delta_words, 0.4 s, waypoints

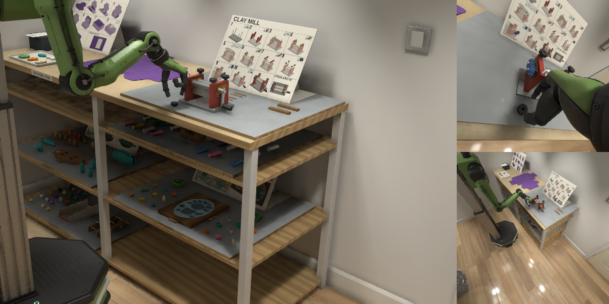R -173 586 1973, 1 100 0, 87 0 49, 22, tips 15 21 124, 15 73 126, 7 43 74, -10 41 66. Base. Camera 652, 1 38 92, 100 -3 0

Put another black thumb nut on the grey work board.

R right 12 up 95 away 13 tipnear 1t500500500i500499500m500500500r500500500
